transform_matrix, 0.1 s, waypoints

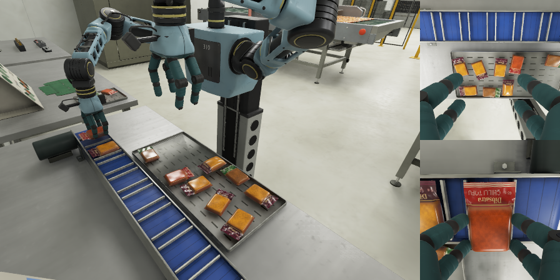R 524 -109 950, -1 0 -100, 1 -100 0, 48, tips 19 -32 131, 19 32 131, -19 32 131, -19 -32 131. L 445 323 1201, 0 0 -100, 0 -100 0, 63, tips 19 40 131, 19 -40 131, -19 -40 131, -19 39 131. Base. Camera 695 732 1388, -54 -65 -54, -77 64 1
right matrix: 1.000 0.010 -0.005 0.524 0.010 -1.000 -0.003 -0.109 -0.005 0.003 -1.000 0.950; gripper: 0.048; thumb: 0.019 -0.032 0.131; index: 0.019 0.032 0.131; middle: -0.019 0.032 0.131; ring: -0.019 -0.032 0.131
left matrix: 1.000 0.001 -0.002 0.445 0.001 -1.000 -0.002 0.323 -0.002 0.002 -1.000 1.201; gripper: 0.063; thumb: 0.019 0.040 0.131; index: 0.019 -0.040 0.131; middle: -0.019 -0.040 0.131; ring: -0.019 0.039 0.131
base: 0.000 0.000 0.000

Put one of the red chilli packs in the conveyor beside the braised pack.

right matrix: 1.000 0.015 -0.004 0.525 0.015 -1.000 0.000 -0.109 -0.004 0.000 -1.000 0.936; gripper: 0.033; thumb: 0.019 -0.022 0.129; index: 0.019 0.017 0.128; middle: -0.019 0.017 0.128; ring: -0.019 -0.016 0.128
left matrix: 1.000 0.001 -0.001 0.445 0.001 -1.000 -0.001 0.323 -0.001 0.001 -1.000 1.201; index: 0.019 -0.039 0.131; middle: -0.019 -0.039 0.131; ring: -0.019 0.040 0.131
